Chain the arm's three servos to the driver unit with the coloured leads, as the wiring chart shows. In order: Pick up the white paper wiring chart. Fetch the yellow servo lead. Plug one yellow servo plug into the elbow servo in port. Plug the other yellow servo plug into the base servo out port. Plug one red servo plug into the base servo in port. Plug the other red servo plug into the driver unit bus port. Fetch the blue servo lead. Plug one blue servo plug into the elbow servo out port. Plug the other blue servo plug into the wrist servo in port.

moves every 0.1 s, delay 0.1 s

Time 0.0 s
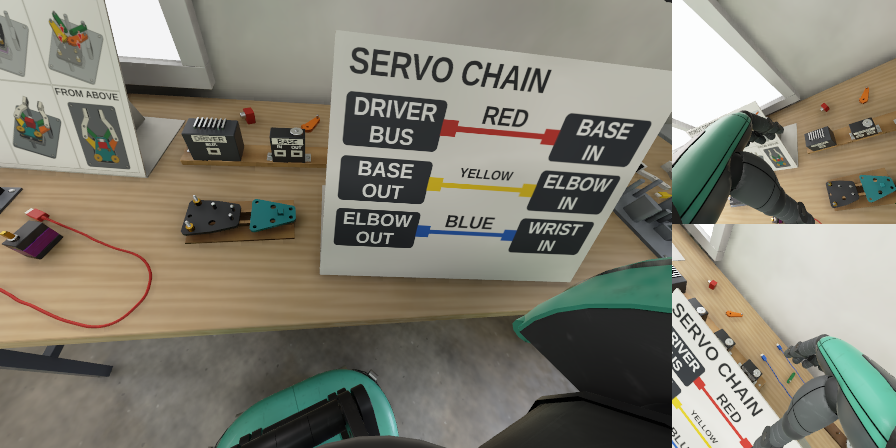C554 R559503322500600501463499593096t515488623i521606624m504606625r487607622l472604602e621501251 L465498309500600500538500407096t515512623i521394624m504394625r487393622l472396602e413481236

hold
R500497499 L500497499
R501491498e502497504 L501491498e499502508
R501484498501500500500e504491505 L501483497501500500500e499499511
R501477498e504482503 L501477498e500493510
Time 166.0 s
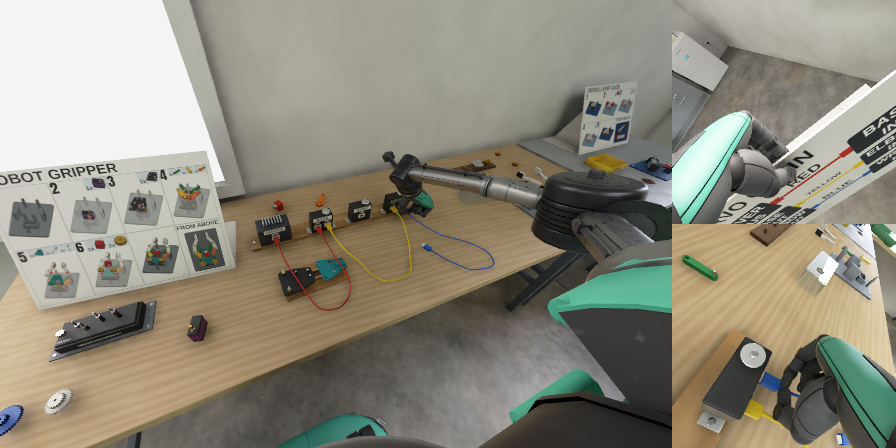C544 R562627395488599508593508537000t517539607i519552608m506544566r490542559l479540554e587553311 L351540183516599499599484493000t514461625i519449626m504448625r486449622l473447609e423535138

R499500502t501505498i501495497r500500499
Ri501494496m500500499r500501499l500501499
Rt501506497m500500498r499501498
Rt502508496i502492495l500501499
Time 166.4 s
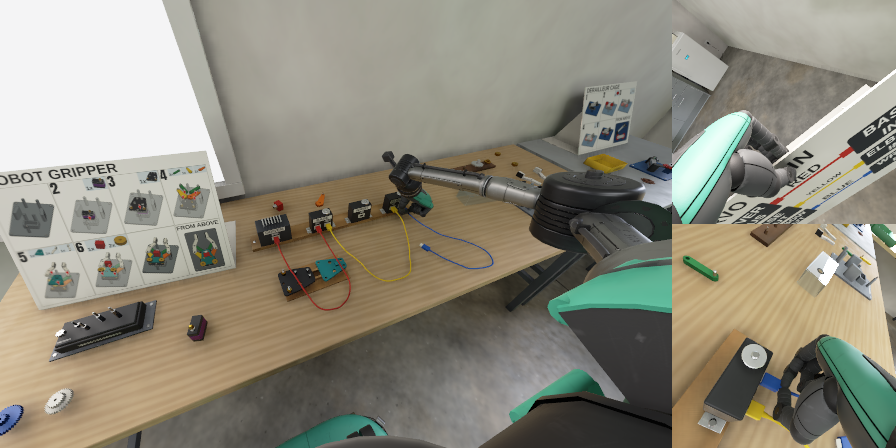C544 R562627395488599508593508537000t516539607i519552608m506544566r490542559l479541553e587553311 L351540183516599499599484493000t514461625i519449626m504448625r486449622l473447609e423535138

R498499503t503513492i503487491
R497499505t504518488i504482487
R496499506m500501499r500500499l500500499
R495500506t503517489i504483487r500501499
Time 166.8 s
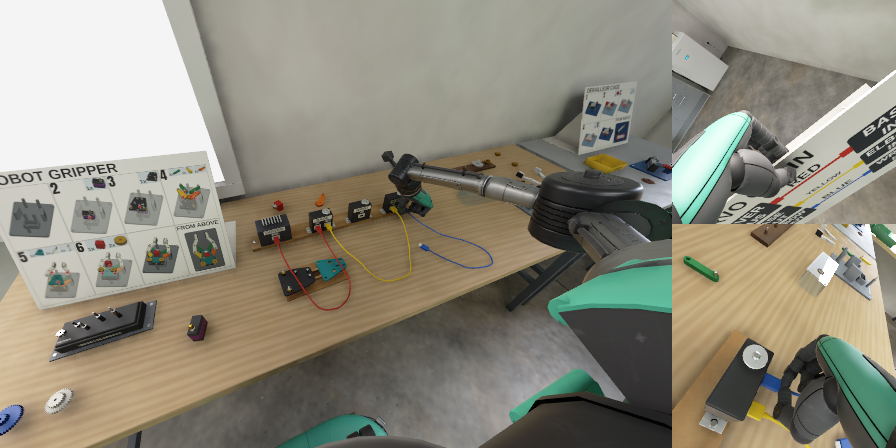C544 R562627396488599508593508537000t517540606i519551608m506544564r490542558l478541552e586553312 L351540183516599499599484493000t514461625i519449626m504448625r486449622l473447609e423535138

R495500506
R495499506m500500499r500501499
R494499506
R494499507
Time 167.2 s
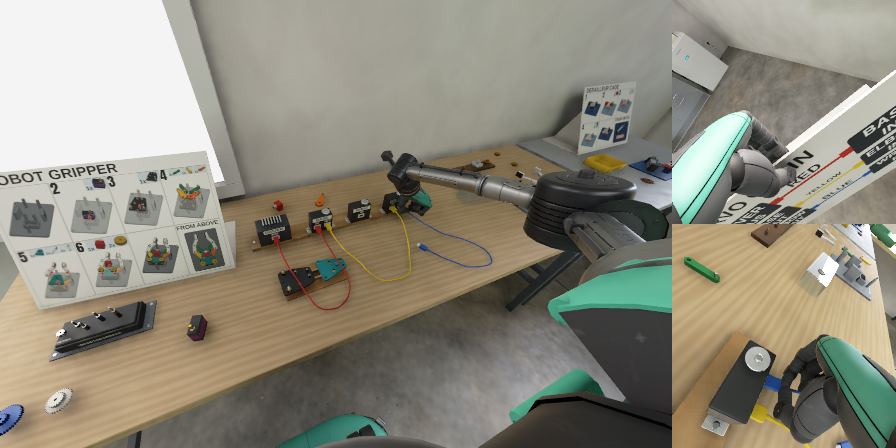C544 R561627396488599508593508537000t517541606i519551608m506545563r490543556l478541551e584553313 L351540183516599499599484493000t514461625i519449626m504448625r486449622l473447609e423535138

hold
R496499506
R495499506
R495499507 Lt501481492i500515494m500504498r501503499
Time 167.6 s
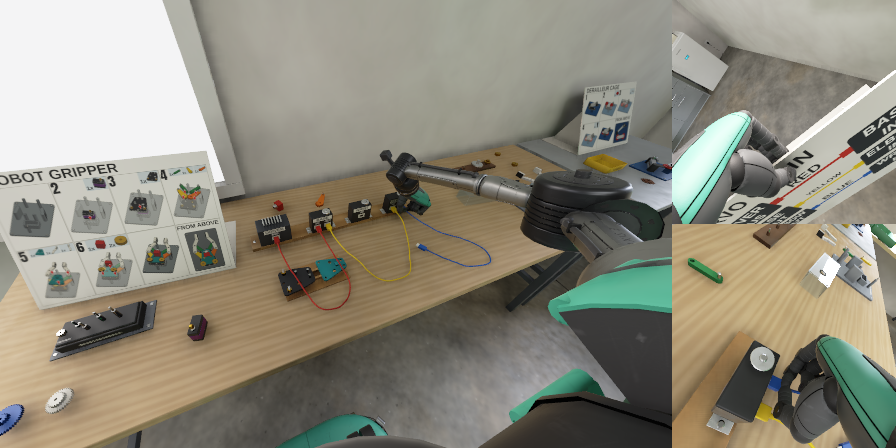C544 R561627397488599508593508536000t517541606i519551608m506545563r490543556l478541551e584553313 L351540183516599499599484493000t514461625i519449626m504448625r486449622l473447609e423535138

Rt503517488
hold
Li503517493
hold
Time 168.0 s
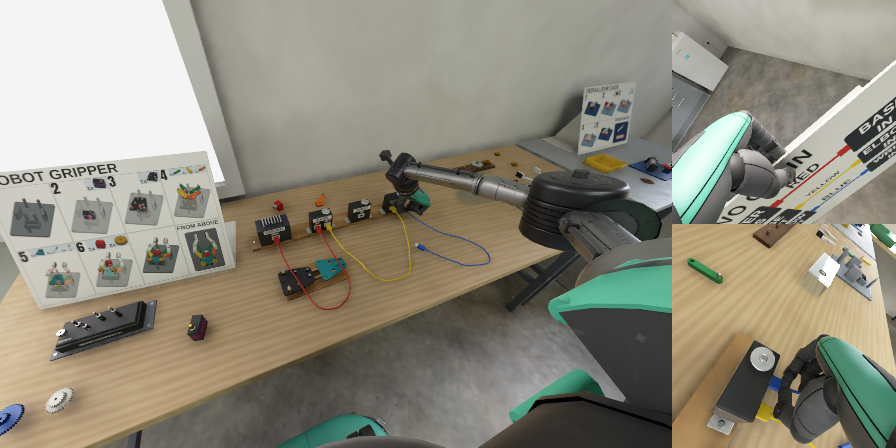C544 R560627397488599508593508536000t517541606i519551608m506545563r490543556l478541551e583553313 L351540183516599499599484493000t513461624i516448626m503449624r487451622l473447609e423535138

R500501502500500500500t503517489l500501499
R501501500t503514492i503486490 Li501516494m501503499
R502500499500499501500t502511494i502489492
R502499499t502509495i502490494
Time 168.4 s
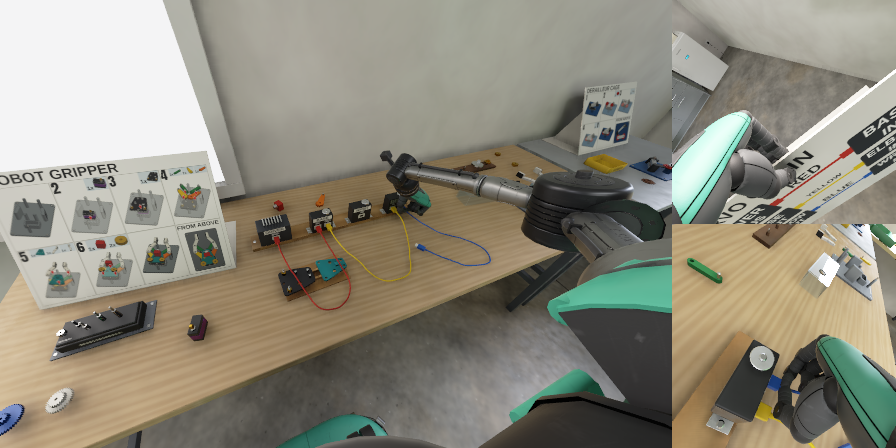C544 R561628396488599508593508536000t517540606i519551608m506545563r490543556l478542551e585553312 L351540183516599499599484493000t514462625i519449626m504449625r487450622l473447609e423535138

R501499499t502508496i502491495
Rt501506497i501494496m500500499r500500499 Li500514494r501503499
Rt501505497i501495497
Rt501504498i501496498m500500502r500499501l501499501
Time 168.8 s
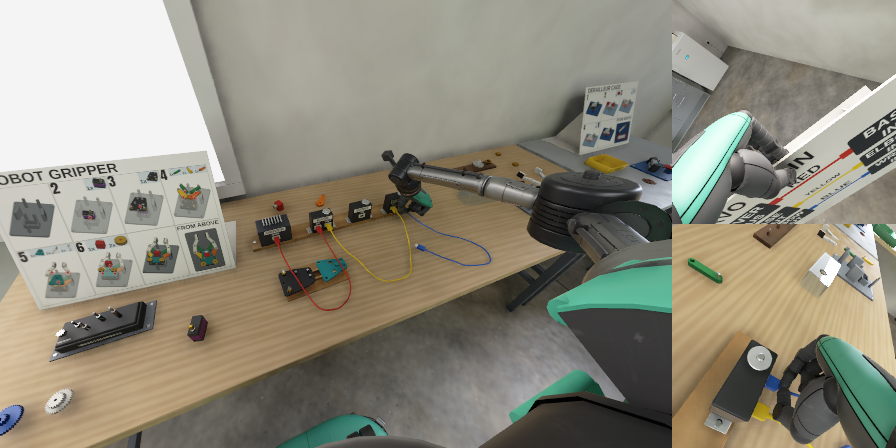C544 R561627396487599509592509537000t517539607i519551609m506545562r490543556l478542550e586553311 L351540183516599499599484493000t514462625i518449626m504449625r487450622l473447609e423535138

Rm500499504r500499503l501499503 Li503516493m500503498
R501500499m500499504r500499504l501498503
R502500499m500499503r500499503l501499503
R502500499m500500502
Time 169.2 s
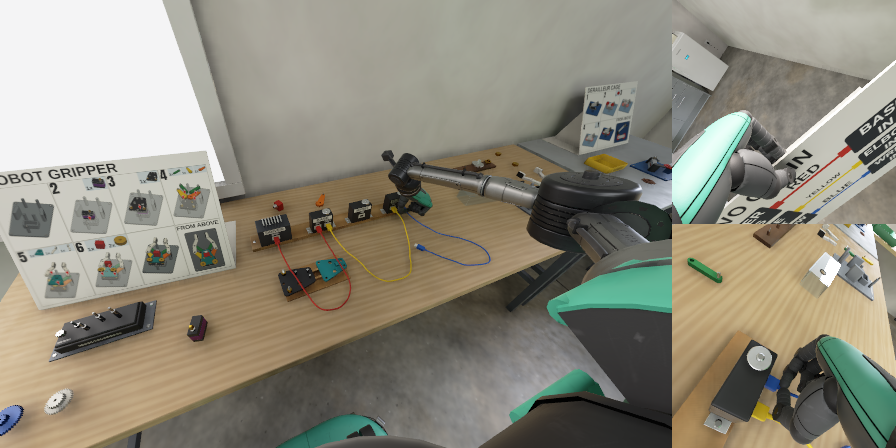C544 R561627396487599509592509537000t517538608i520551609m506544566r490542559l478541553e586553311 L351540183516599499599484493000t513462624i517449625m504449624r487451622l473447609e423535138

Rt501505497i501496497
hold
Rt501506497i501495497m500500499r500500499l500500499
Ri500495497
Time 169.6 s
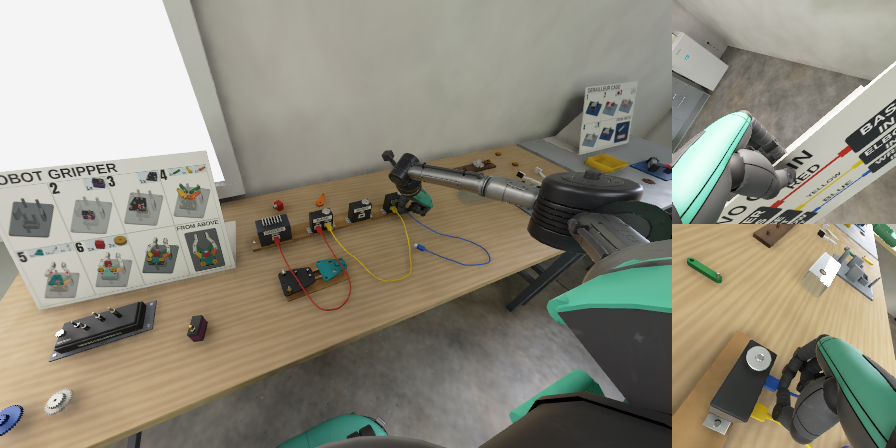C544 R562627396487599508592509537000t517538607i520551608m506544567r490541560l479540554e586553311 L351540183516599499599484493000t513462624i517449625m504449624r487451622l473447609e423535137

R501500499499500503500t500502498i499499498m500500501r500500501l500500501
R502500499497500507500t500497499i498507499m500499505l500500503
R502500499496500510500t500493499i498511499m500498505r500497504l500499503
R502500500496500511500t500492500i498511500m500498504r500498504
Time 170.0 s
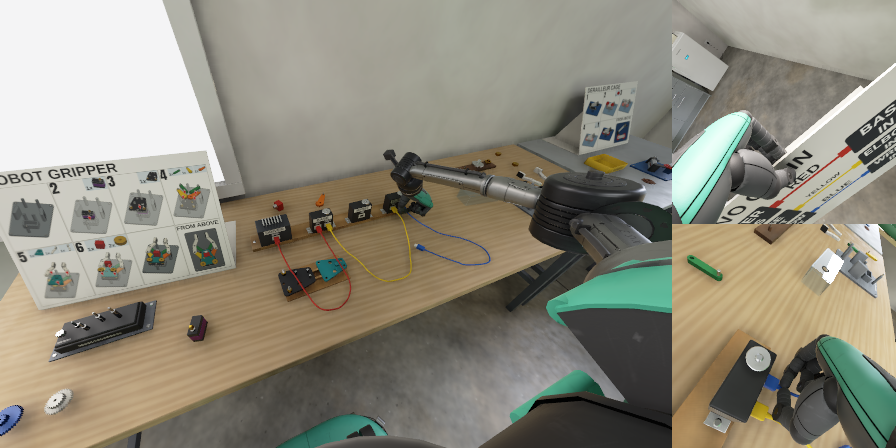C544 R562627395482598506592515537000t518537606i519554607m507543570r490541561l478540556e588553310 L351540183516599499598484493000t513462624i517449625m504449624r487451622l473447609e423535137

Ri499506500m500500502l500500502
R500499500499500503500t501498500m500501502r500500502l501500502
R500499500
Rt500501500r500501501
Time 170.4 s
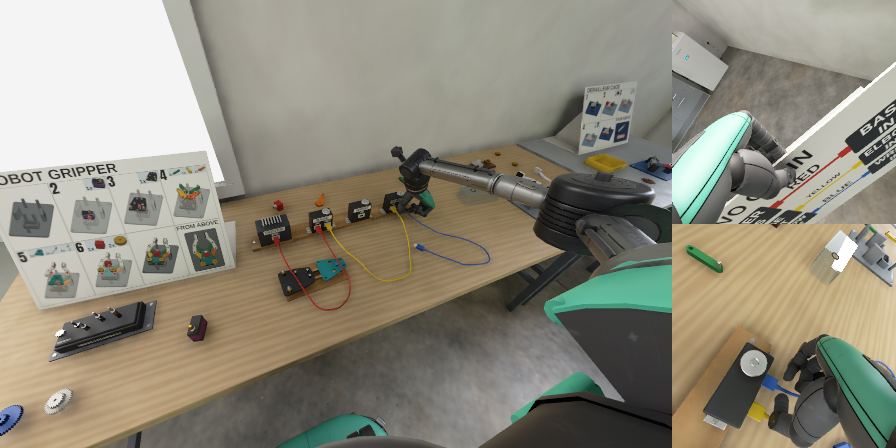C544 R561627395473596503590524536007t518531606i518563607m507543573r490539565l478540558e588553310 L351540183516599499599484493000t513462624i517449625m504449624r487451622l473447609e423535138

Rm500501501r500501501l500500501
R500498500r500501501
R501490499
R501480499
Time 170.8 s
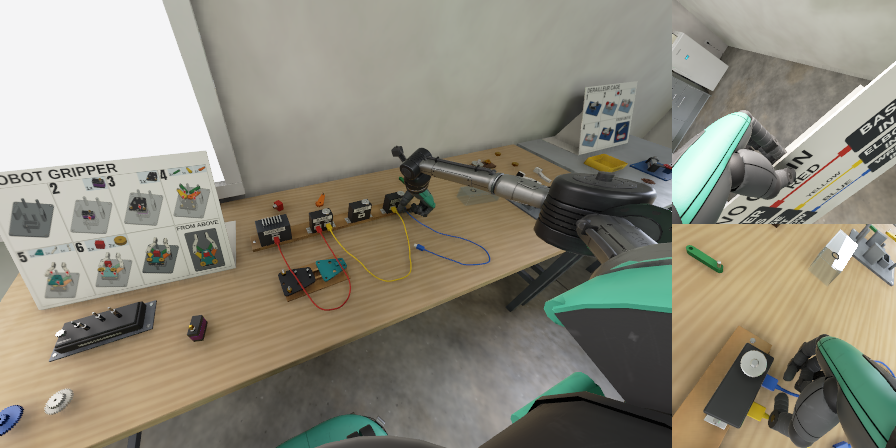C544 R561627395473596503590524536007t518531606i518563607m507544574r490540566l478539559e589552310 L351540183516599499599484493000t513462624i517449625m504449624r487451622l473447609e423535138

R501473499
R500473498
R501483499
hold
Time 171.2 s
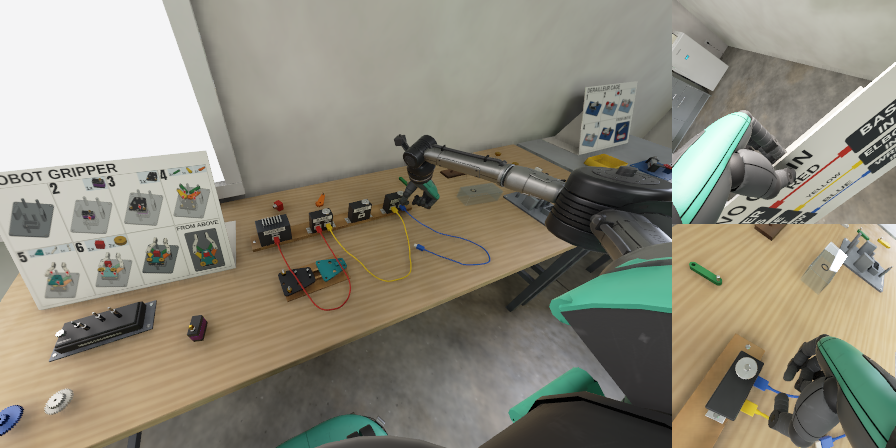C544 R562616395473596503590524536007t518531606i518563607m507544574r490540566l478539559e592549309 L351540183516599499599484493000t513462624i517449625m504449624r487451622l473447609e423535138

hold
hold
hold
R503500489501495498500t500496500i500504500
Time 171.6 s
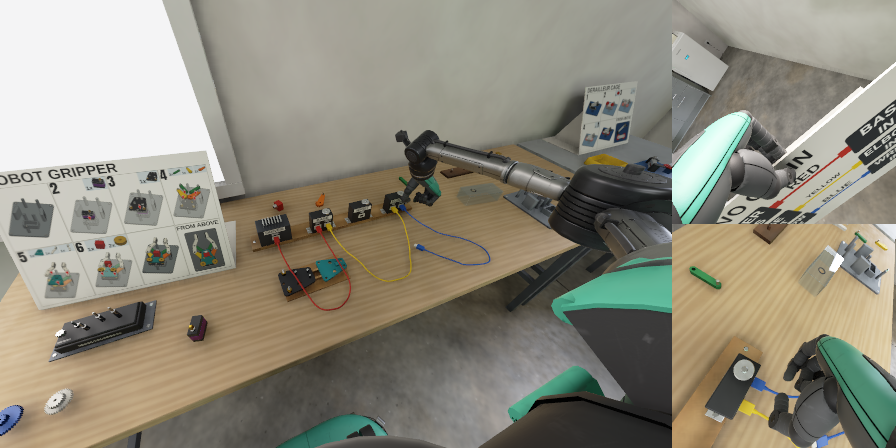C544 R562616395473596503590524536007t518531606i518563607m507544574r490540566l478539559e592549309 L351540183516599499599484493000t513462624i517449625m504449624r487451622l473447609e423535137

R505501479503490496500
R509502470504486495500
R509502466504484494500
R510502463504483494500
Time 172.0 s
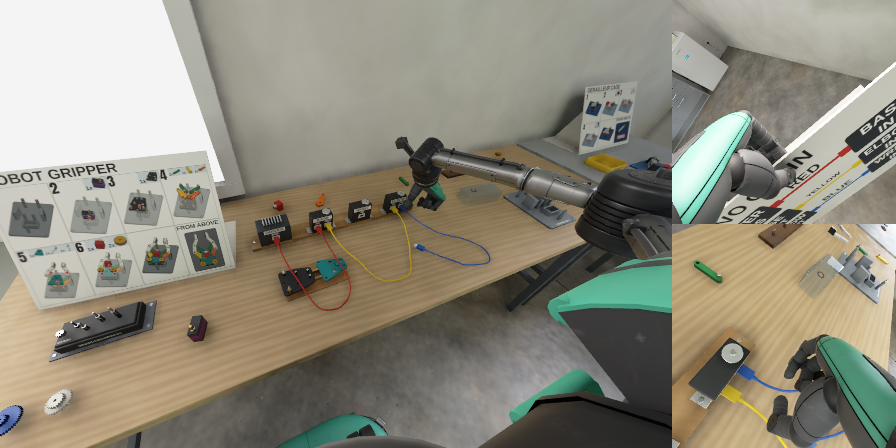C544 R564617386479598503585517550012t517528606i518567607m507544574r490540566l478539559e603547301 L351540183516599499599484493000t513462624i517449625m504449624r487451622l473447609e423535138

R509502463504482494500
R510502463503482494500
R509504464503482494500
R509510468502484494500
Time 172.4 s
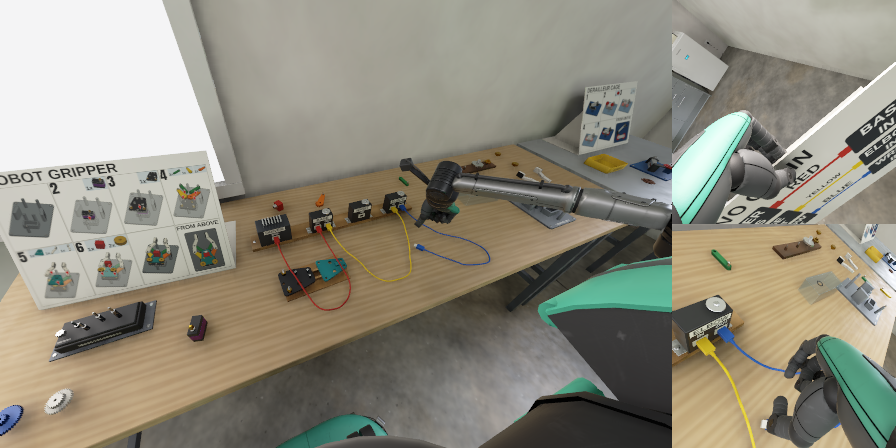C544 R569617371487599505570505571013t518528606i518567607m507544574r490540566l478539559e614542288 L351540183516599499599484493000t513462624i517449625m504449624r487451622l473447609e423535138

R507518473502487495500
R504524484501492497500
R502525494
R501517500
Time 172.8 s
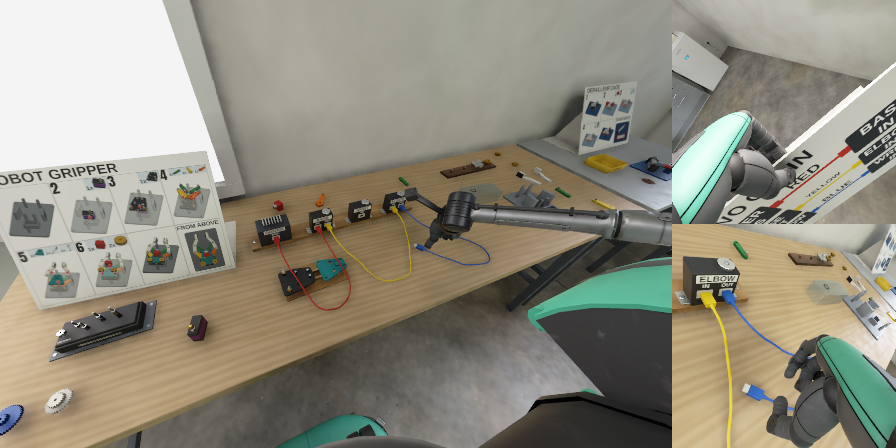C544 R571625361493600506558499581013t518528606i518567607m507544574r490540566l478539559e616542285 L351540183516599499599484493000t513462624i517449625m504449624r487451622l473447609e423535138

hold
hold
hold
hold
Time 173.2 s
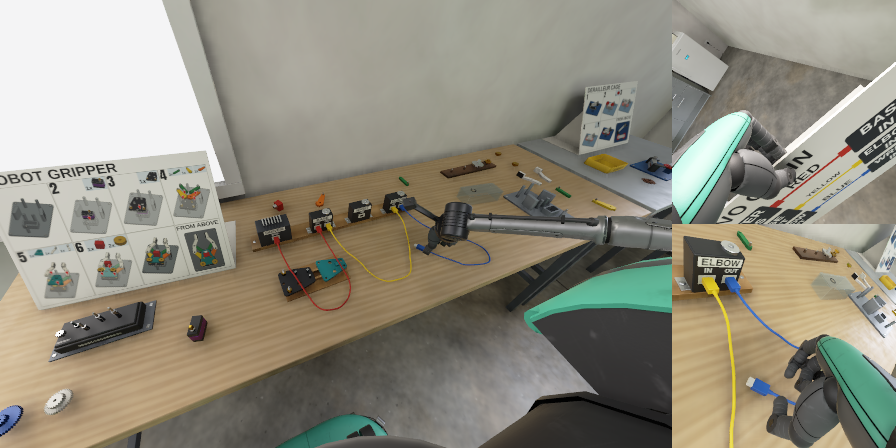C544 R571628361492600506558500581013t518528606i518567607m507544574r490540566l478539559e616542285 L351540183516599499599484493000t513462624i517449625m504449624r487451622l473447609e423535138

hold
R500500501
hold
R499499501
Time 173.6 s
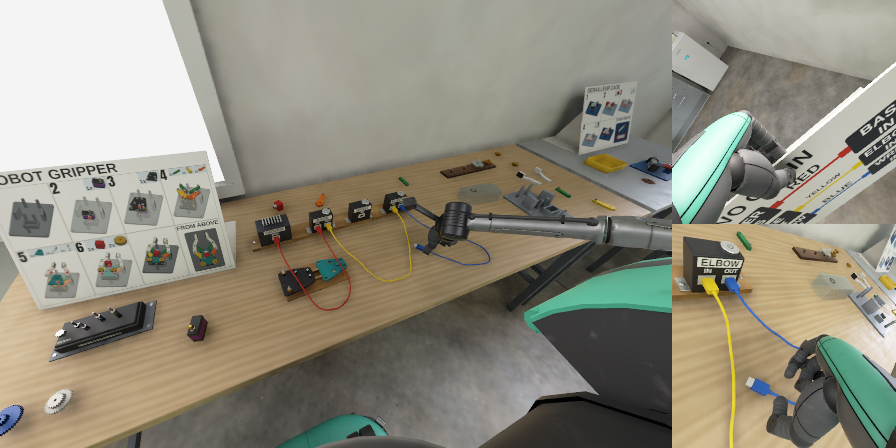C544 R571628362492600506558500581013t518528606i518567607m507544574r490540566l478539559e616542285 L351540183516599499599484493000t513462624i517449625m504449624r487451622l473447609e423535138

hold
R500500500
R501501500
R501506500500499500500
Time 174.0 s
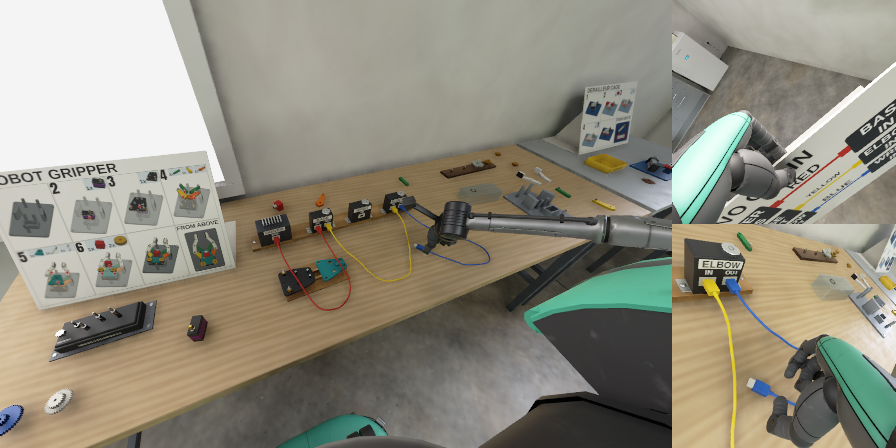C544 R571628362492600506558500581013t518528606i518567607m507544574r490540566l478539559e616542285 L351540183516599499599484493000t513462624i517449625m504449624r487451622l473447609e423535138

R500511501500497501500
R500516501500496501500
R500517500
R500514500500499500500
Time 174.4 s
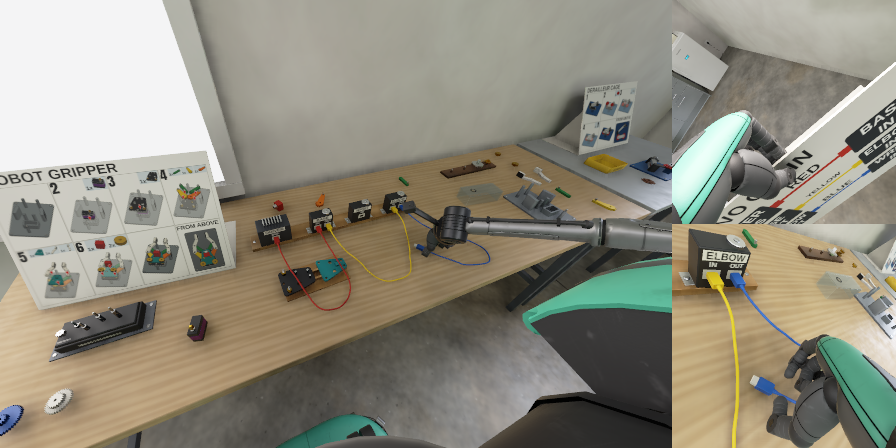C544 R571633362491599505555500583013t518528606i518567607m507544574r490540566l478539559e615544286 L351540183516599499599484493000t513462624i517449625m504449624r487451622l473447609e423535138

R500508500
R500505500
hold
Ri499500501
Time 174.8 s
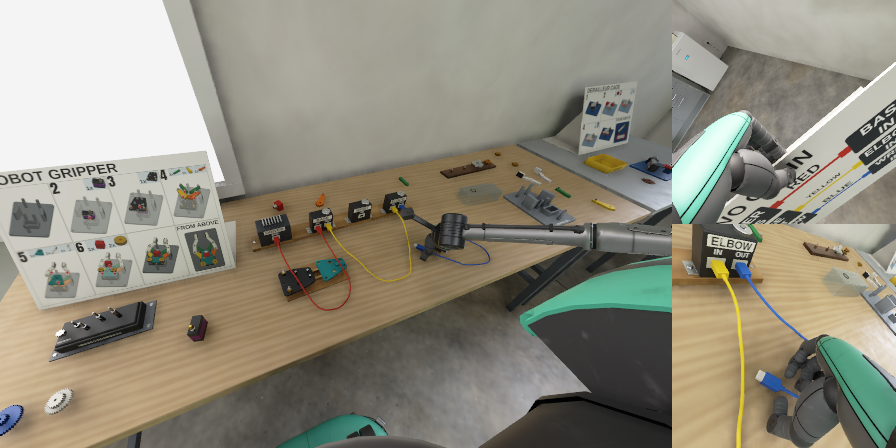C544 R571636362491599506555500584013t517528606i518567607m507544574r490540566l478539559e615545287 L351540183516599499599484493000t513462624i517449625m504449624r487451622l473447609e423535138

R501503500
Rt500499501
hold
hold
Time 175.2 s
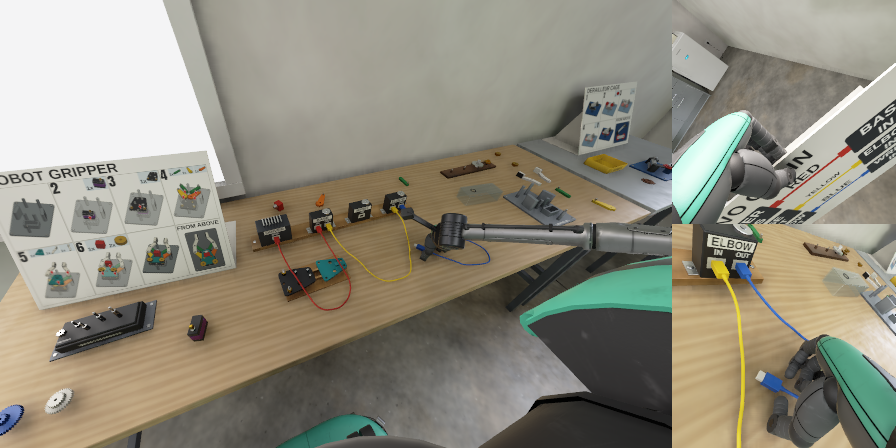C544 R571636363491599506555500584013t517528606i517566607m507544574r490540566l478539559e615545287 L351540183516599499599484493000t513462624i517449625m504449624r487451622l473447609e423535138

R501502499t500505501i500496501
Rt500505500
Ri500495500
Ri500495500
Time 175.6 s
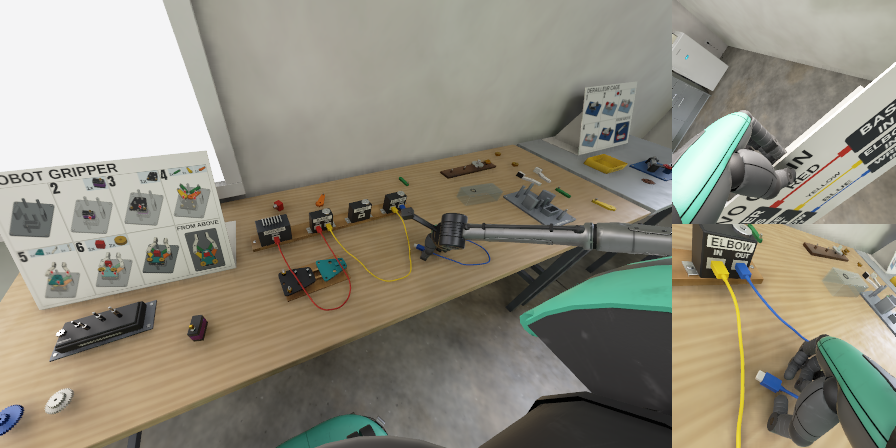C544 R571635362491599506555500584007t517531606i518563608m507544574r490540566l478539559e615544287 L351540183516599499599484493000t513462624i517449625m504449624r487451622l473447609e423535138

Ri500495500
Rt500501500
R500501499t500502500i500496500
Rt500503500i500496500
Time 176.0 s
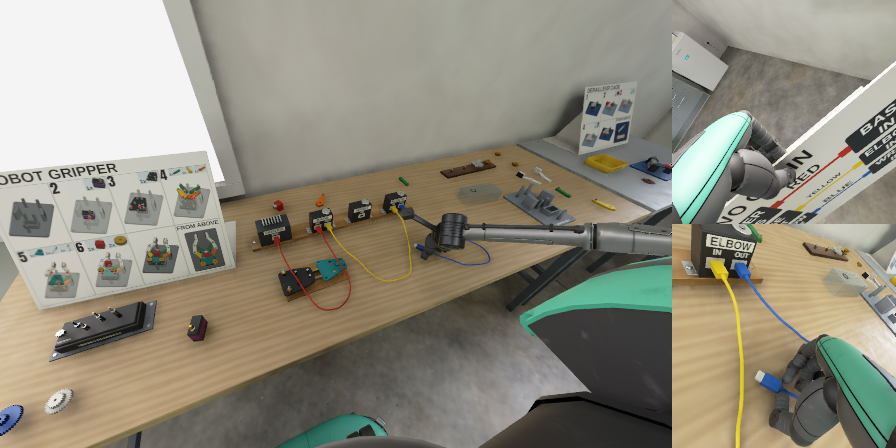C544 R571636362491599506555500584003t517533606i518559607m507544574r490540566l478539559e615544287 L351540183516599499599484493000t513462624i517449625m504449624r487451622l473447609e423535138

R500502499t500504501i500496501
Rt500503500i500496500
Rt500503500i500496500
Ri500496500
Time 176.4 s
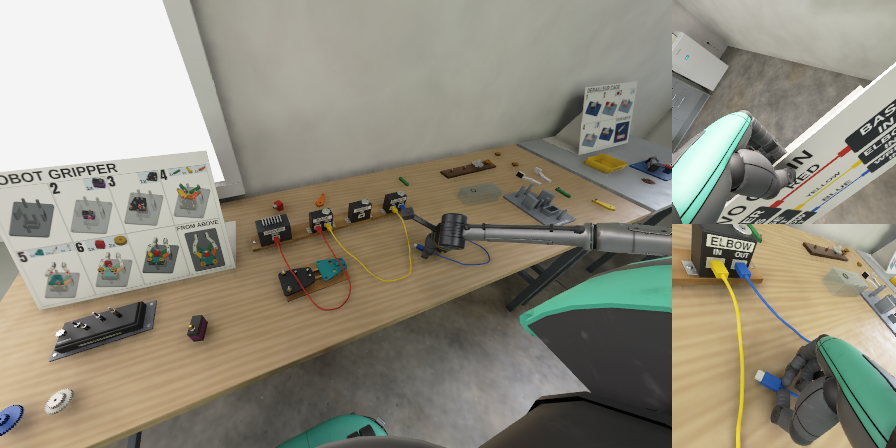C544 R571635362491599506555500584000t517537606i519554607m507544574r490540566l478539559e615544287 L351540183516599499599484493000t513462624i517449625m504449624r487451622l473447609e423535138

Rt500502500i500496500
Rt500503501
R500502500t500504500i501496499
Ri501496499
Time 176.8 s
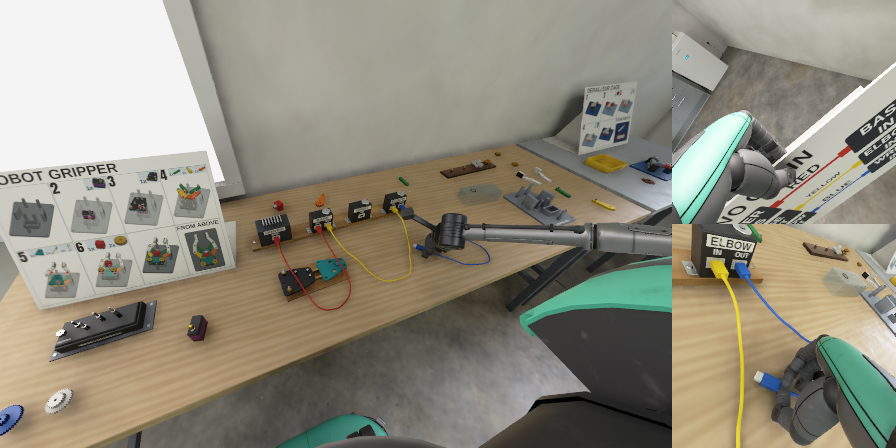C544 R571635362491599506555500584000t517538607i519552608m507544574r490540566l478539559e615544287 L351540183516599499599484493000t513462624i517449625m504449624r487451622l473447609e423535138

R501502500t500501499i500498499
Rt500504498i500496498m500500499r500500499l501500499
Rt501506496i501494496m500500497r500500497l501500497
R501501500t501507496
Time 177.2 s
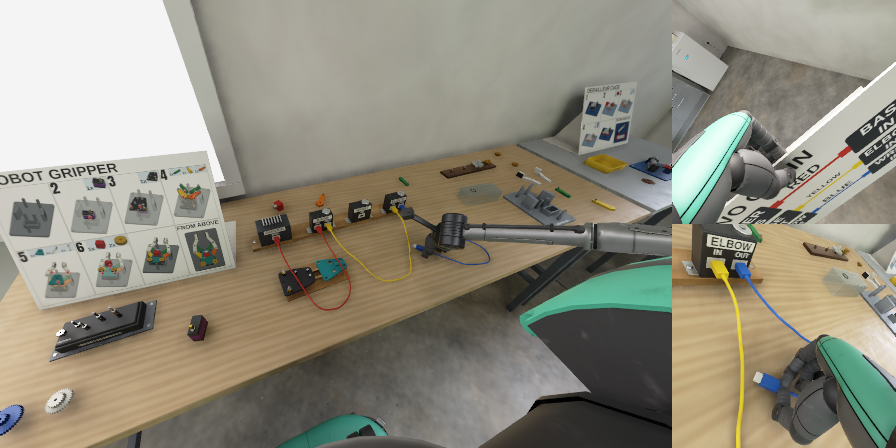C544 R571635362491599506555500584000t517538606i519551608m507544574r490540565l479540559e615544287 L351540183516599499599484493000t513462624i517449625m504449624r487451622l473447609e423535138

Rm500500497r500500497
Rm500500497r500500497l500500498
Rt501506497m500500497l500500498
Rt502505498i501496498m500500497r500500497l500500498
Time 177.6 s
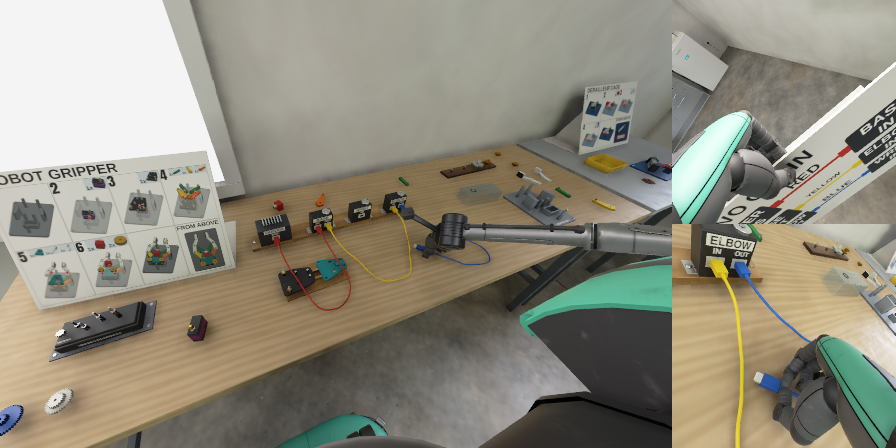C544 R571636362491599506555500584000t516539606i520550607m507544570r490540561l479540556e615544287 L351540183516599499599484493000t513462624i517449625m504449624r487451622l473447609e423535138

Rm500500497r500500497l500501498
R500495500t502504498m500500497l500501498
R499483500t502504499i500497499m500500497r500501498l500501498
R495475501500502500500t502503499 Lt503480492r500503499
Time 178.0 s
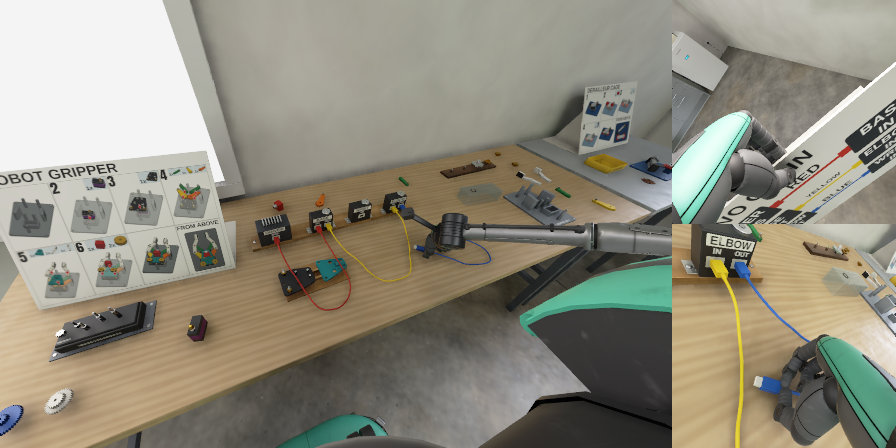C544 R571634362492599505555500584000t516538606i520551608m507544566r490540558l479541553e615543286 L351540183516599499599484493000t513462624i517449625m504449624r487451622l473447609e423535138

R485478501501509500500m499500500r499502500l501500500
R475486501502514500500t502504498i500496497m500500501l500500501
R470494501502517500500
R469497502502518500500t503505498i501495497
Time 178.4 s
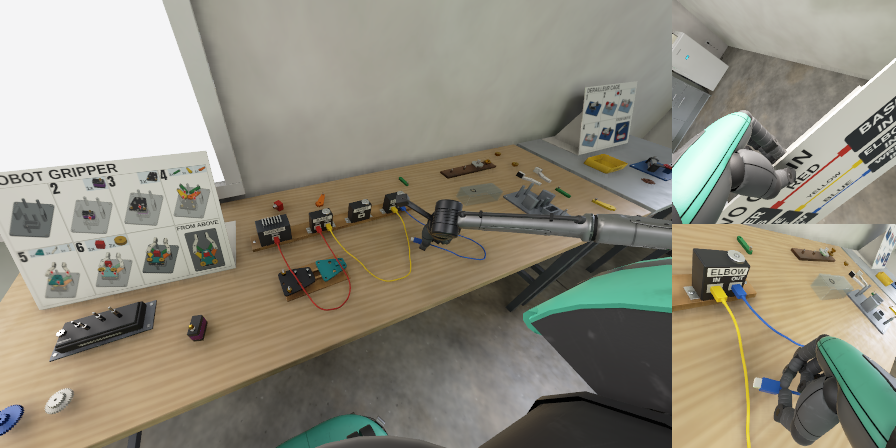C544 R564626362492599509566499575000t515538606i519551608m506544565r490542558l478541553e612546291 L351540183516599499599484493000t514462624i517449625m504449624r487452622l473447609e423535138

R468498502502519500500t503506497i501495496m500501499r500501499l500501499
R469497502502519500500t503507497i501494496m500501498r500501498
R468497501503518500500i501493496l500501498
R469497501503518501500t503506497i501494496m500500498
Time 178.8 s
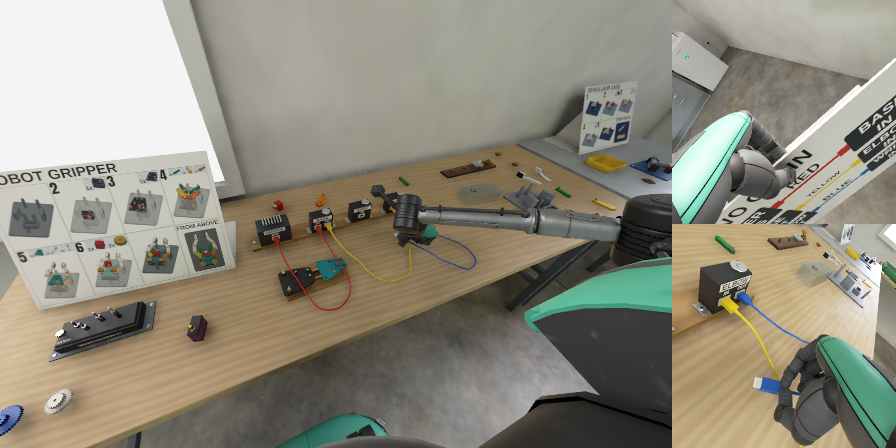C544 R551625363494599514584497555000t515539606i519551608m507545564r490543557l478542552e601554301 L351540183516599499599484493000t514462624i517449625m504449624r487452622l473447609e423535138

R469498501503518501500t503505498i501495497e467513522
R471498502503517501500i501496497
R477498501502514501500t503504498
R485499501501509501500t503504499i501497498m500500502r500500501l501499501
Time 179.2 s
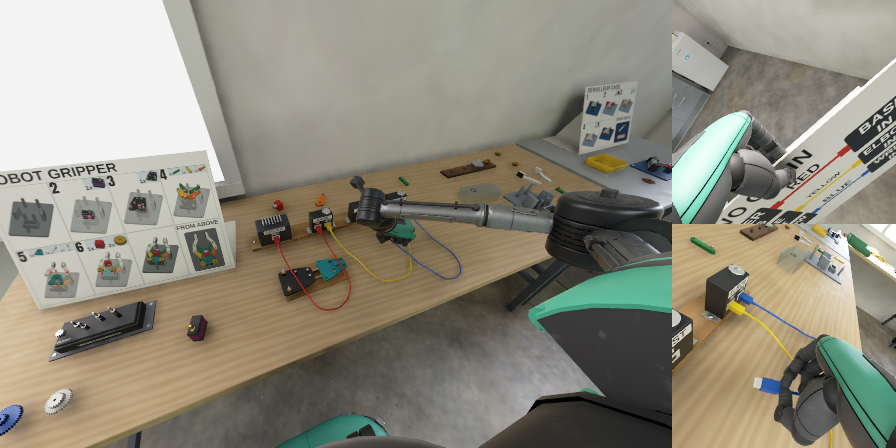C544 R539624363497598519595497532000t515538606i519551608m507545563r490543557l478542551e588558308 L351540183516599499599484493000t514462624i517449625m504449624r487452622l473447609e423535138

R493500500
R498500500500501500500m500499503r500499502l501499502
hold
hold
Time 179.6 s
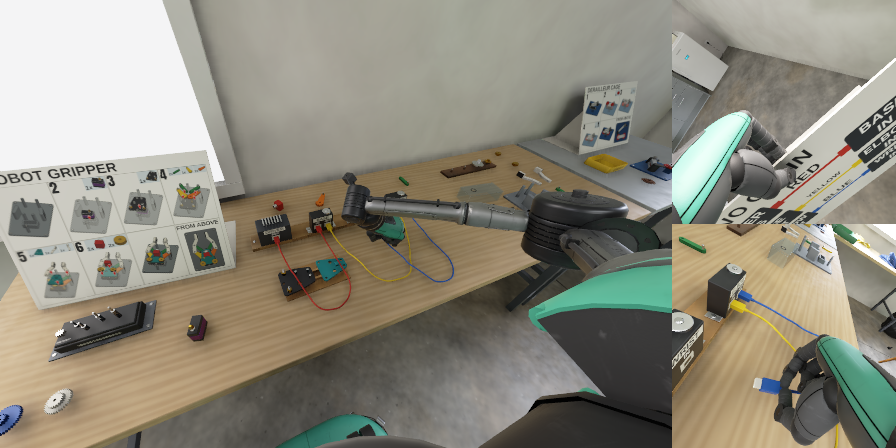C544 R536624364497598520596497527000t515539606i520551608m507544565r490542558l478541553e586559309 L351540183516599499599484493000t514462624i517449625m504449624r487452622l473447609e423535138

R498501506499503500500m500500501r500500501
R495502512497506501500
R492502517496508501500l500500501
R491502520495508501500
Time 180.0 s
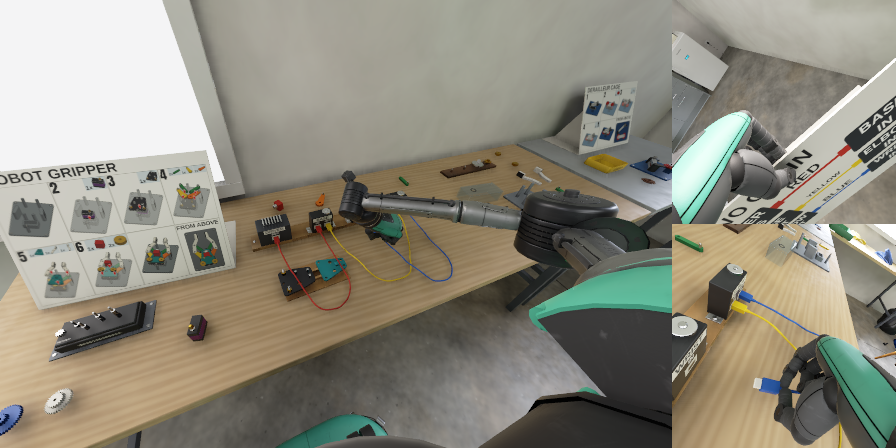C544 R535625367498599517598499521000t515539606i520551608m507544566r490542559l478541553e581561312 L351540183516599499599484493000t514462624i517449625m504449624r487452622l473447609e423535138

R490504522496507501500
R490505522497505501500i500496497l501500500
R492505518t503505498i501495497m500500499r500500499l501500499
R495503514t503505497m500501498r500501498l500500498
